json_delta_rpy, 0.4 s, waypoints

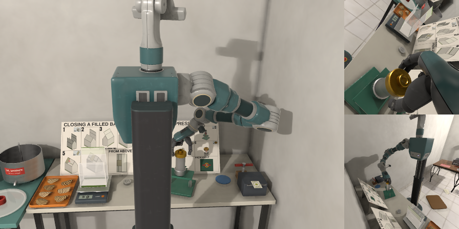R 375 -147 969, 1 -2 -100, 4 100 -2, 66, tips 15 6 124, 23 87 126, 6 87 125, -10 40 66, -21 39 59. Base. Camera -869 -5 1688, 92 -7 -38, -7 -100 2

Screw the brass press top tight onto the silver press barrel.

{"arm": {"position": {"x": -2.2, "y": 2.5, "z": 0.3}, "rotation": {"roll": 0.9, "pitch": 0.5, "yaw": 52.1}, "thumb": {"thumb_x": 0.0, "thumb_y": 0.2, "thumb_z": 0.0}, "index": {"index_x": 0.0, "index_y": -0.6, "index_z": 0.0}, "middle": {"middle_x": 0.0, "middle_y": 0.2, "middle_z": 0.0}, "ring": {"ring_x": -0.1, "ring_y": -0.2, "ring_z": 0.3}, "little": {"little_x": 0.4, "little_y": 0.0, "little_z": -0.1}}}
